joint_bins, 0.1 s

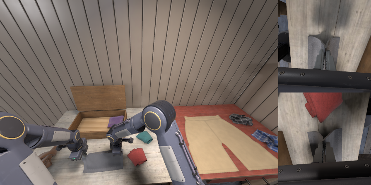R joints -41 57 3 97 -25 44 -27, 368 106 105, 0 0 -100, -100 -2 0, 6. L joints 7 24 -18 120 -23 31 -92, 362 334 107, 1 0 -100, 100 3 1, 4. Torso joints 564. Base. Camera 61 -5 796, 83 -6 -56, -8 -100 0

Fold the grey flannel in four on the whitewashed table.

130 126 129 122 130 135 124 16 127 126 131 121 130 138 127 3 128 128 128 128
